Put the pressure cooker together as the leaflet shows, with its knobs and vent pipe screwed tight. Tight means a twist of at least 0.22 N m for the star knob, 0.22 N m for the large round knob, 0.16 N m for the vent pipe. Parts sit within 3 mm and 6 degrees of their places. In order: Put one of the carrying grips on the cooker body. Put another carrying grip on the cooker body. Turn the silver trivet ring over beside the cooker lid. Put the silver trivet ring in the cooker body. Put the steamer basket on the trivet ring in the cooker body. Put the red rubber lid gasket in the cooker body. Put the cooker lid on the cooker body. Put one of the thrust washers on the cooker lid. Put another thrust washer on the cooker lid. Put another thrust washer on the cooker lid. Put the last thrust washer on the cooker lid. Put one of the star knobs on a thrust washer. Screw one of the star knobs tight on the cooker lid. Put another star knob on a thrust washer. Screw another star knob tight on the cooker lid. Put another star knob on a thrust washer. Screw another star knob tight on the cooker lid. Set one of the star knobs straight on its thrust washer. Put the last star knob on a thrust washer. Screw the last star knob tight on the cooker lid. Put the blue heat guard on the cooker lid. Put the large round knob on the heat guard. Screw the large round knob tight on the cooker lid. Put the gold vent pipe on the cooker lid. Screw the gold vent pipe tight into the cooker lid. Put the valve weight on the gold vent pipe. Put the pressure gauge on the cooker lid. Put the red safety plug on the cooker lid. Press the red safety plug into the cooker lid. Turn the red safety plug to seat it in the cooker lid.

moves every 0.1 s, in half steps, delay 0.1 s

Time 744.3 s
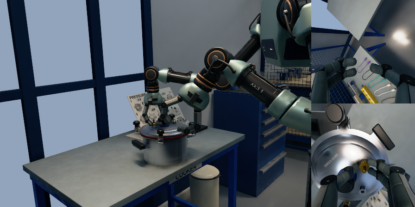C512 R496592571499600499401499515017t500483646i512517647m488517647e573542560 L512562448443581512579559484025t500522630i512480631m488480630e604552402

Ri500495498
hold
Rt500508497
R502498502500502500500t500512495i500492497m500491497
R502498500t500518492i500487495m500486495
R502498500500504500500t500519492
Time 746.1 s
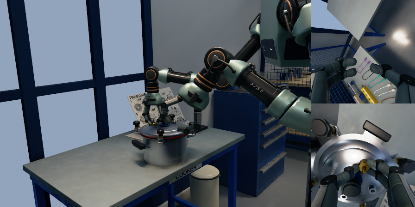C512 R496592571499600500411499545014t500484645i512515646m488515646e573542559 L512562448443581512579559484025t500522630i512480631m488480630e604552402

R502498500500516500500
R502498500500530500500
R502496500500526500500
hold
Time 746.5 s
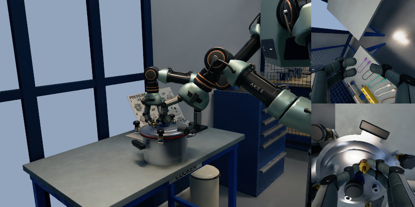C512 R496592571499600500417499556014t500484645i512515646m488515646e573541559 L512562448443581512579559484025t500522630i512480631m488480630e604552402

hold
R502498500500518502500
R502498500500530502500
R502498500500524500500
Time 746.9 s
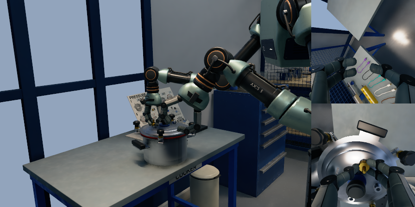C512 R496592571498600500423499564014t500484645i512515646m488515646e573542559 L512562448443581512579559484025t500522630i512480631m488480630e604552402

hold
hold
R502496500500518500500
R502496500500532500500
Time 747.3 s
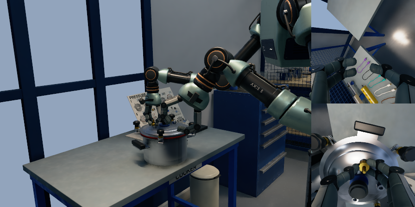C512 R496592570499600500428499569014t500484645i512516646m488515646e573541559 L512562448443581512579559484025t500522630i512480631m488480630e604552403

R502496500500526500500
hold
hold
R502496502500518500500
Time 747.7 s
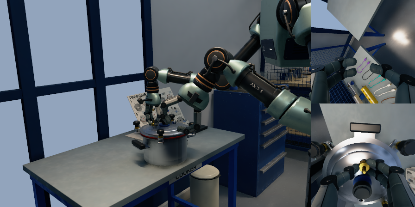C512 R496592570499600500438499579014t500484645i512515646m488515646e573541559 L512562448443581512579559484025t500522630i512480631m488480630e604552403

R502496502498532500500
R502498502500524500500
R504498502500510500500
hold
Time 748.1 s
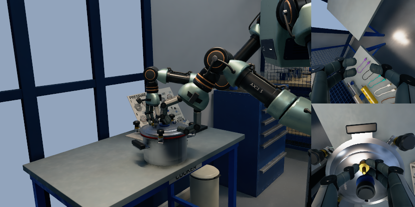C512 R495592570499600500450499587014t500484645i512514646m488516647e573541559 L512562448443581512579559484025t500522630i512480631m488480630e604552402

hold
R504498502500518500500
R504498502500530500500
R504498502500526500500
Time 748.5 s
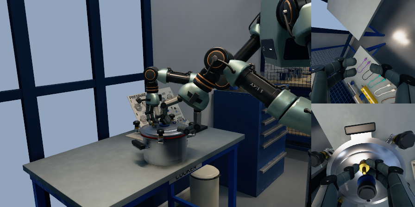C512 R495592570499600500457499590014t500484645i512513646m488517647e573541559 L512562448443581512579559484025t500522630i512480631m488480630e604552402

Rt500521490i500488495m500480492
hold
hold
R506498505500516500500
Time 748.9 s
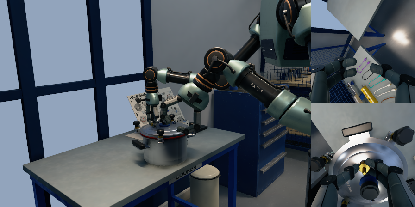C512 R495592570499600500464499593014t500484645i512513646m488517647e573541559 L512562448443581512580559484025t500522630i512480631m488480630e604552402

R506498505500530500500
R506498505500526500500
hold
Ri500492496
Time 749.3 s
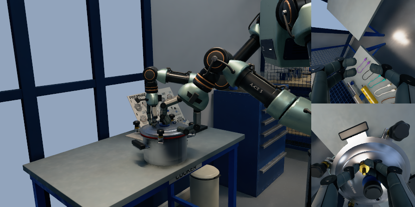C512 R494592569499600501477499597013t500484645i512511645m488517647e573541559 L511562448443581512580558484025t500522630i512480631m488480630e604552402

hold
Rt500515493i500494497m500484494
Rt500505498i500498499m500495498
Rt500499500i500501500m500501500
Rt500498500i500502500m500502500
R508498503t500497500i500503500m500503500
Rt500497500i500504500m500504500
Rt500496500i500508500m500503500
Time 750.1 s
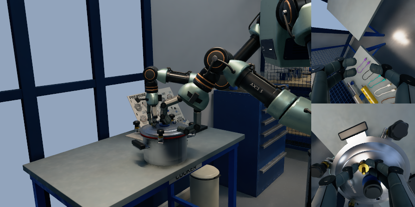C512 R495592570499600501478499597019t500481645i512514646m488520647e573541559 L512562448443581512579559484025t500522630i512480631m488480630e604551402

Rt500496500i500508501
Rt500498500
Ri500502500
hold
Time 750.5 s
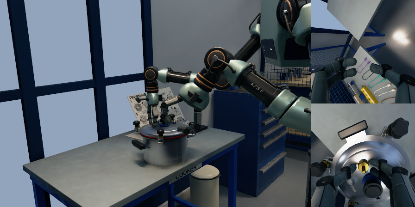C512 R495592570499600501478499597029t500476645i512522646m488523647e573541560 L512562448443581512579559484025t500522630i512480631m488480630e604552402

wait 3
R504496500
R504486500
R504474502
R511458513
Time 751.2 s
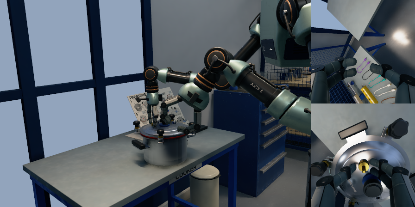C512 R495591570499600501478499597029t500476645i512522646m488523647e573541559 L512562448443581512579559484025t500522630i512480631m488480630e604552402

R522448528
R544452552500506500500
R559464576498512500500
R568474588493516505500
